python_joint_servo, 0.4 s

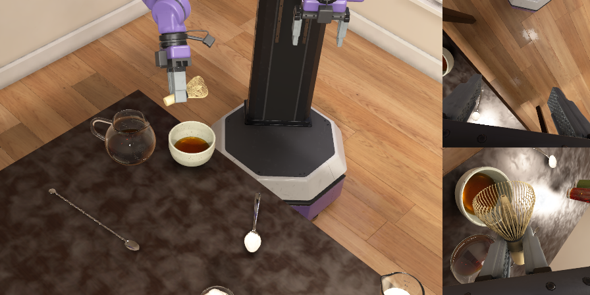R joints 120 84 58 119 -94 -58 125, 555 -346 185, 65 11 -75, 68 35 64, 22. L joints 150 -7 39 75 14 -92 68, 488 -21 328, 0 0 -100, 0 100 0, 94. Torso joints 680. Camera 1863 -295 1398, -69 3 -73, 0 100 5
right.servo_j([2.100, 1.464, 1.008, 2.077, -1.636, -1.019, 2.179])
right.gripper.move(0.022)
left.servo_j([2.622, -0.127, 0.683, 1.311, 0.244, -1.613, 1.192])
left.gripper.move(0.094)
torso.move(0.680)

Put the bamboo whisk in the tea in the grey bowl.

right.servo_j([2.056, 1.216, 0.945, 2.073, -2.041, -1.166, 2.264])
right.gripper.move(0.000)
